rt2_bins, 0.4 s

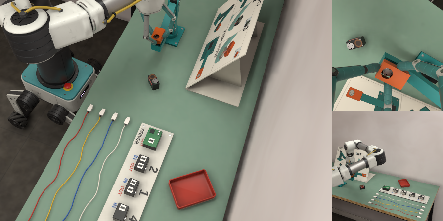R 515 -26 145, 14 11 -98, -8 99 10, 34, tips 0 -21 198, 22 13 199, -20 12 199. Camera 845 -807 1095, -17 49 -86, 90 42 6

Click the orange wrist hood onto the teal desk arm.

0 130 131 125 123 136 128 228 128 127 128 127 129 128 128 128 128
